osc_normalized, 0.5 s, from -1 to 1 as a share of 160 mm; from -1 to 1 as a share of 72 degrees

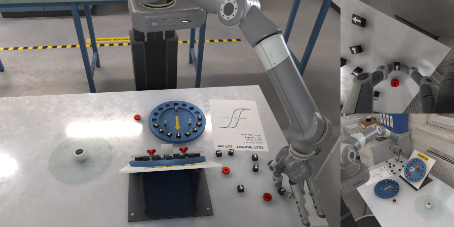R 740 294 769, 3 1 -100, 97 24 3, 19, tips 0 -23 176, 30 125 157, 0 20 178, -30 124 157. Base. Camera 1176 -184 1600, -71 15 -69, 20 98 1

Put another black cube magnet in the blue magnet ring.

[0.000, 0.000, 0.000, 0.000, 0.000, 0.000, 1.00, 0.000, 0.046, -0.013, 0.000, -0.025, 0.022, 0.000, -0.083, -0.026, 0.000, -0.033, 0.029, 0.000, 0.000, 0.000]
